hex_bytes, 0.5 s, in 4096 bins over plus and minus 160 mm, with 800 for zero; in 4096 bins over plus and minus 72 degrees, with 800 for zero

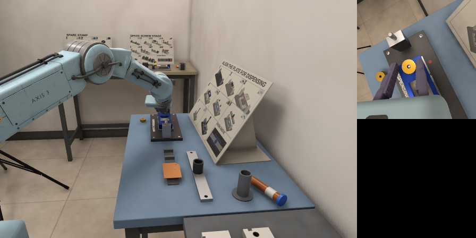R -42 376 994, 11 74 67, 99 0 -16, 35. Camera 436, 1 39 92, 100 -2 0

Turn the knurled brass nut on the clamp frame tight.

8297E5817954807690FFF
